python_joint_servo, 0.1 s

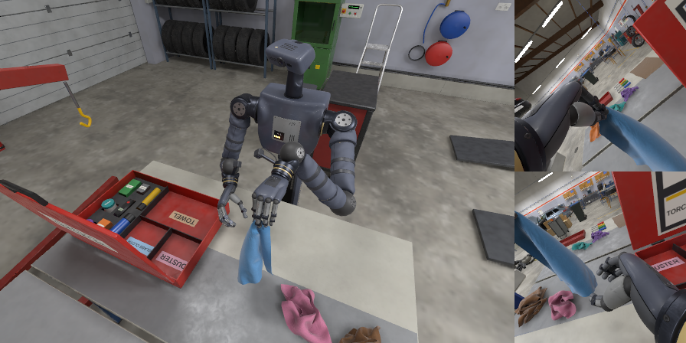R joints 12 13 -22 127 10 -66 80, 528 -41 241, 37 78 -50, 90 -43 0, 40, tips 15 19 124, 21 75 125, 4 75 125, -13 75 122, -28 77 109. L joints 61 15 -35 110 14 -92 30, 628 76 423, 50 0 -86, -85 18 -50, 0, tips 13 -42 125, 22 -47 124, 3 -53 129, -13 -47 122, -27 -49 109. Torso joints 768. Base. Camera 1011 228 982, -69 -28 -67, -38 92 1
right.servo_j([0.203, 0.221, -0.392, 2.222, 0.179, -1.153, 1.396])
right.gripper.move(0.040)
right.move_thumb(0.015, 0.019, 0.124)
right.move_index(0.021, 0.075, 0.125)
right.move_middle(0.004, 0.075, 0.125)
right.move_ring(-0.013, 0.075, 0.122)
right.move_little(-0.028, 0.077, 0.109)
left.servo_j([1.072, 0.264, -0.620, 1.915, 0.247, -1.609, 0.529])
left.gripper.move(0.000)
left.move_thumb(0.013, -0.042, 0.125)
left.move_index(0.022, -0.047, 0.124)
left.move_middle(0.003, -0.053, 0.129)
left.move_ring(-0.013, -0.047, 0.122)
left.move_little(-0.027, -0.049, 0.109)
torso.move(0.768)
base.move(0.000, 0.000, 0.000)

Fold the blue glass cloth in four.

right.servo_j([0.202, 0.234, -0.384, 2.223, 0.202, -1.147, 1.389])
right.move_thumb(0.015, 0.020, 0.124)
right.move_little(-0.027, 0.078, 0.109)
left.servo_j([1.062, 0.276, -0.601, 1.928, 0.287, -1.593, 0.510])
left.gripper.move(0.001)
left.move_thumb(0.017, -0.060, 0.119)
left.move_index(0.020, -0.039, 0.122)
left.move_middle(0.005, -0.042, 0.123)
